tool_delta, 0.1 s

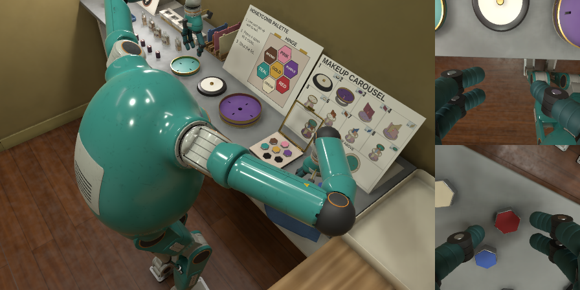R 293 1003 744, -2 100 2, -91 -3 42, 42, tips 0 -30 146, 12 29 147, -12 29 147. L -94 808 1255, -2 100 0, 58 1 -82, 42, tips 0 30 145, 12 -29 146, -12 -29 146. Base. Camera 1850, -1 73 68, 100 1 0

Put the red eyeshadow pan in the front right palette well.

R500499517500500499500t500500500i500500500m500500500 L500500500500500500501t500500500i500500500m500500500
